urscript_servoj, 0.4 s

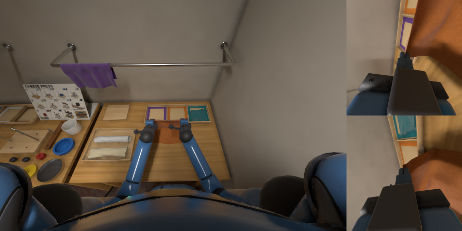R joints -23 -3 105 -27 -49 122, 580 -86 125, 85 -1 -53, -53 1 -85, 2. L joints -14 -5 107 -16 -46 -71, 580 134 127, 85 -1 -53, -53 1 -85, 2. Torso joints 715. Base. Camera 104 -2 832, 59 -2 -80, -3 -100 0
servoj([-0.4032, -0.0503, 1.8260, -0.4705, -0.8595, 2.1218]) # right
rq_move(250) # right
servoj([-0.2510, -0.0947, 1.8758, -0.2874, -0.8010, -1.2422]) # left
rq_move(250) # left
set_torso([0.715])
set_base([0.000, 0.000, 0.0000])

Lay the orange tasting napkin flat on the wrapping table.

servoj([-0.4099, -0.0631, 1.8367, -0.4637, -0.8770, 2.1222]) # right
rq_move(255) # right
servoj([-0.2573, -0.1060, 1.8857, -0.2846, -0.8245, -1.2409]) # left
rq_move(254) # left
